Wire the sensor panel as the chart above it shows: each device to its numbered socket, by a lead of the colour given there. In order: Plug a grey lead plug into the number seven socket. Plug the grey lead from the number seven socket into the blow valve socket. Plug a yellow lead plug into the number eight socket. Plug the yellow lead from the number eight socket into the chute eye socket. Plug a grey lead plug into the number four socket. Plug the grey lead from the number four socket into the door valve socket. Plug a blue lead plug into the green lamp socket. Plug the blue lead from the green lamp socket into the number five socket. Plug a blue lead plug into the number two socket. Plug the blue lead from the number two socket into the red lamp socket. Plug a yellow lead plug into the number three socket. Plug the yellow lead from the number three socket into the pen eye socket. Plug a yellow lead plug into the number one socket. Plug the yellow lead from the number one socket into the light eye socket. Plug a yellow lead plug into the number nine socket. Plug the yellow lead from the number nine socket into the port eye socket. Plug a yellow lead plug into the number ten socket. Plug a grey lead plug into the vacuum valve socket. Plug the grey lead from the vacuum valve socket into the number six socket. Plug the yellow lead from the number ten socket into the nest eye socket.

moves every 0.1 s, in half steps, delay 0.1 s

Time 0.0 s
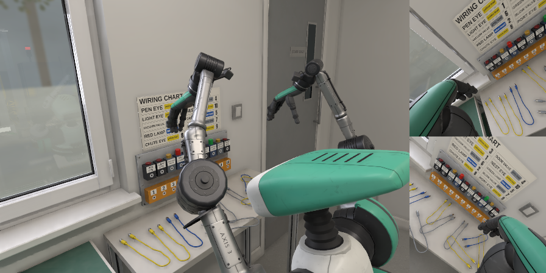C515 R574556497500600500428500570096t515488623i521606624m504606625r487607622l472604602e629580462 L486550444500600500572500431096t515512623i521394624m504394625r487393622l472396602e495560366

hold
R502494498 L502494498
R502484496e502488498 L504484496e506484494
R504472496e504476496 L504472494e507468490
R504460494502500502500e506464494 L504458494502500502500e509456486
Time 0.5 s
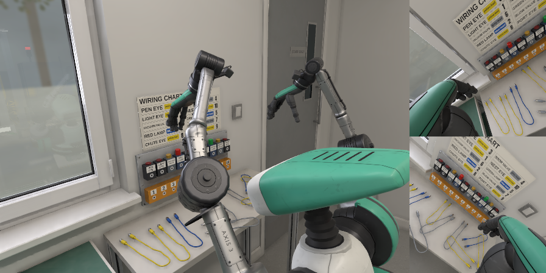C515 R574554497500600499428500570096t515488623i521606624m504606625r487607622l472604602e629579462 L486548444500600499572500431096t515512623i521394624m504394625r487393622l472396602e496559366

R504454494e504458496 L502452496e517452491
R502448498e496452496 L502446498e528446494
R500446500e490448497 L502446500e536446498
R500452500e494454498 L500452502e528452500
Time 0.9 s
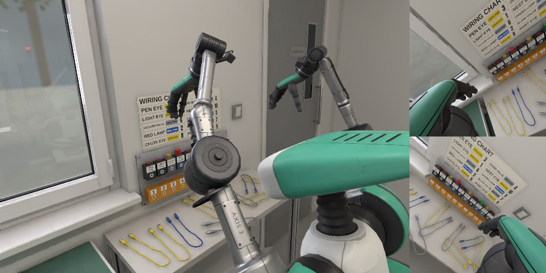C515 R575543496499600500428499570096t515488623i521606624m504606625r487607622l472604602e629569461 L487537443499600500572501431096t515512623i521394624m504394625r487393622l472396602e500548364

R500458500e500456496 L498456500e518454497
R500458500e502458496 L500458500e516454495
R500454500e498456496 L500454500e526454499
R500454500e498454496 L500454502e528454502
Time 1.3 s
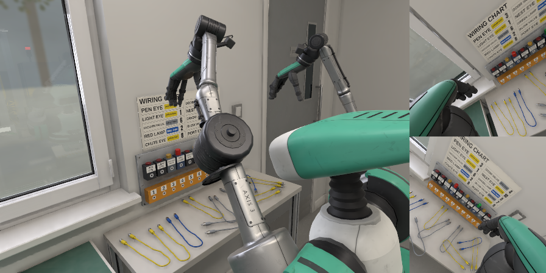C515 R575533496499600500428499570096t515488623i521606624m504606625r487607622l472604602e629559460 L487527443499600500572501431096t515512623i521394624m504394625r487393622l472396602e506538363

R498458500e500456496 L500456502e526456501
R498460500e500458496 L498458502e526456501
R498456500e498456496 L498456502e547458511
R498456502e498456496 L498456502e545460511
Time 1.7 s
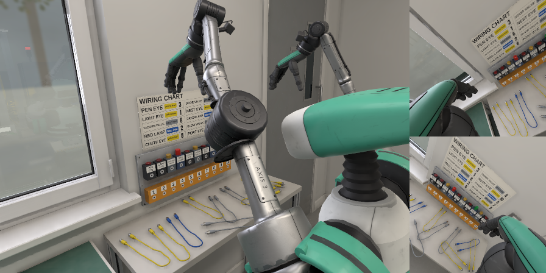C515 R575524496499600500428499570096t515488623i521606624m504606625r487607622l472604602e628549460 L487518443499600500572501431096t515512623i521394624m504394625r487393622l472396602e512528364

R500454502e496454494 L500456502e532460504
R500456502e498454496 L498456502e516458499
R498456502e496454496 L502446494e512454493
R496458500e496454496 L509438488500500502500e513450489
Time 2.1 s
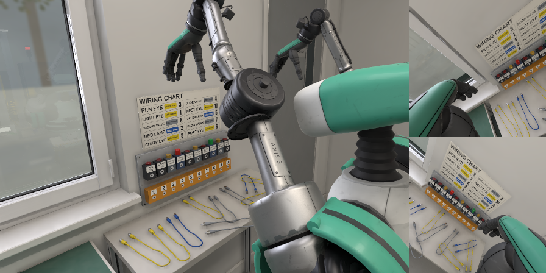C515 R575514497499600500428499570096t515488623i521606624m504606625r487607622l472604602e628539459 L487508443498600501572502431096t515512623i521394624m504394625r487393622l472396602e520519365

R496462500500500498500e500458496 L513438489502500502500e513450489
R498470502e506464498 L510450493e522456497
R500480502e504476498 L508468494e518470501
R500492504 L504486498e508488500
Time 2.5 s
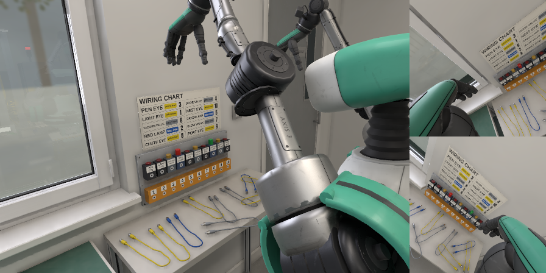C515 R574506497500600500428500570096t515488623i521606624m504606625r487607622l472604602e628530458 L489496441497600502572503431096t515512623i521394624m504394625r487393622l472396602e523508363

R498500502
hold
hold
hold
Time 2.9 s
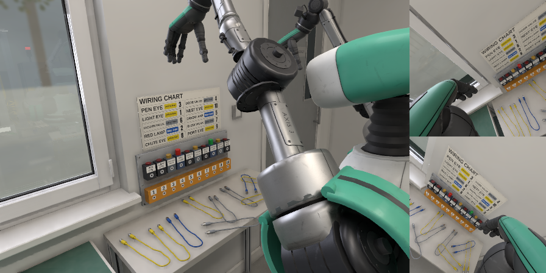C515 R574507497500600500428500570096t515488623i521606624m504606625r487607622l472604602e628529458 L489496441497600502572503431096t515512623i521394624m504394625r487393622l472396602e524506364

hold
Ri499500500m500496500
Ri497500500m500476497r500484501l500495502
Ri496500500m501449480r500456492l502471507 L500498500
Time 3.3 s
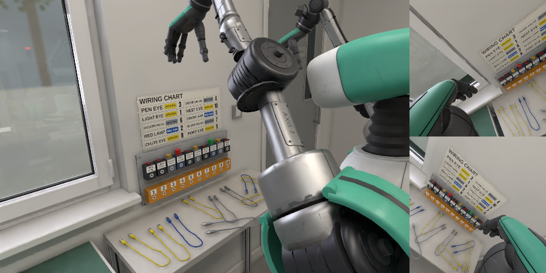C515 R574506497500600500428500570096t515488623i521606624m504604625r487606622l472604602e628529458 L489496441497600502572503431096t515512623i521394624m504394625r487393622l472396602e524506363

Ri495500500m502445456r502438465l506442491
Rm502465456r503452448l507441463
Rm501488473r502478457l505467455
Rm501497492l501493466
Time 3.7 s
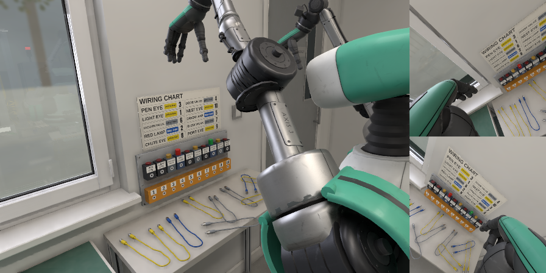C515 R574506497500600500428500570072t515488623i515605624m506545581r490541580l479540583e628529458 L489496441497600502572503431096t515512623i521394624m504394625r487393622l472396602e524506363

Rm500499495r500500495l500500489
Rr500500498l501500498
Rr500500498l500500498
Rr500500498l500500498
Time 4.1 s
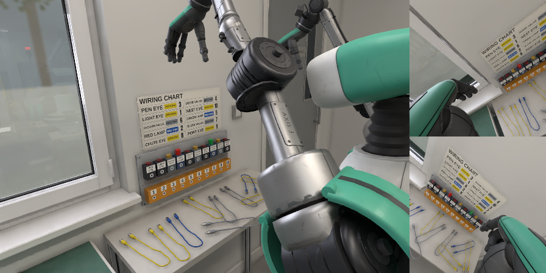C515 R574506497500600500428500570072t515488623i515605624m506544574r490540568l479539561e628529458 L489496441497600502572503431096t515512623i521394624m504394625r487393622l472396602e524506363

Rr500500498l500500498
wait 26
R500500500
R502504502
R504510504500500496500
R506518506500500492500
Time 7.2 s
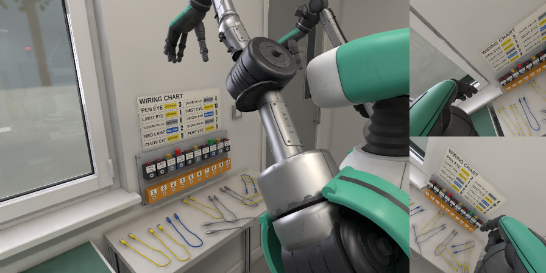C515 R574507497500600500428500570072t515488623i515605624m506544574r490540567l479539560e628529458 L489496441497600502572503431096t515512623i521394624m504394625r487393622l472396602e523506363

R507528510503500490500
R509538513505500488500
R513546513505500486500
R517554515505500482500
